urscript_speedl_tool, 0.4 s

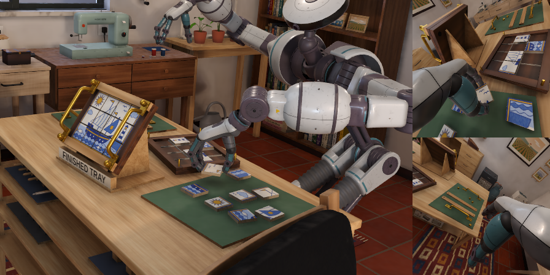R -102 399 2404, 0 100 0, -84 0 -55, 119, tips 21 -14 152, 30 130 154, 6 130 155. L 69 633 1594, 3 99 9, 97 -1 -24, 54, tips 21 -20 153, 30 -94 155, 6 -95 154. Base. Camera 693, 2 32 95, 100 -8 0

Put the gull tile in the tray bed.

speedl(in_tool([0.000, 0.000, 0.000, 0.00, 0.00, 0.00]), a=5) # right
rq_move(0) # right
set_thumb([0.000, 0.000, 0.000]) # right
set_index([0.000, 0.000, 0.000]) # right
set_middle([0.000, 0.000, 0.000]) # right
speedl(in_tool([0.141, -0.085, 0.015, 0.03, -0.06, -0.48]), a=5) # left
rq_move(170) # left
set_thumb([0.000, 0.000, 0.000]) # left
set_index([0.000, 0.000, 0.000]) # left
set_middle([0.000, 0.000, 0.000]) # left
set_base([0.000, 0.000, 0.000])
